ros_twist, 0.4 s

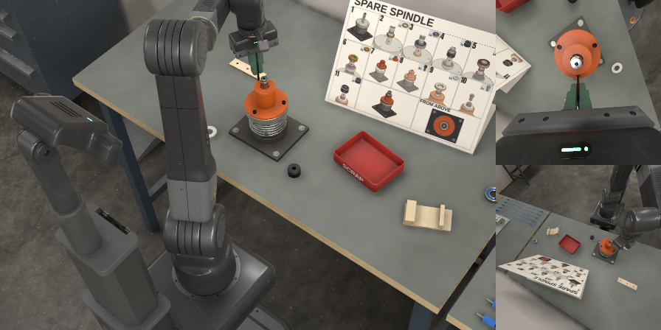R 490 172 192, 0 -1 -100, -89 46 0, 4. Base. Camera -405 -671 1349, 43 45 -78, 64 -77 -9

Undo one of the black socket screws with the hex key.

twist: {linear: {x: -0.012, y: -0.001, z: 0.000}, angular: {x: 0.00, y: 0.02, z: 2.10}}
gripper: {position: 0.000}
cmd_vel: {linear: {x: 0.000, y: 0.000}, angular: {z: 0.000}}
